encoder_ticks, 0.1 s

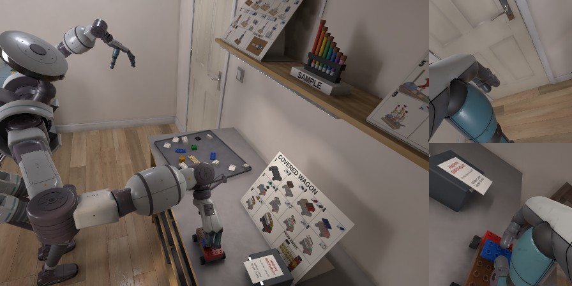R joints 129 85 -93 93 52 -101 105, 620 -790 68, 0 -5 -100, -18 -98 5, 6, tips 24 39 134, 26 76 135, 9 55 83. L joints 132 85 -59 118 82 -94 40, 600 481 329, 0 0 -100, -98 -18 0, 119, tips 21 14 152, 30 -130 154, 6 -130 154. Torso joints 279. Camera 269 -1279 866, 46 71 -53, 87 -47 11
3512,3013,990,3102,2635,898,3242,6,24,39,134,26,76,135,9,55,83,3544,3014,1376,3388,2986,975,2503,119,21,14,152,30,-130,154,6,-130,154,279

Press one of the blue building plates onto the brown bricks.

3510,3012,991,3097,2642,903,3240,0,25,42,132,27,73,134,9,55,83,3544,3014,1376,3388,2986,975,2503,119,21,14,152,30,-130,154,6,-130,154,279
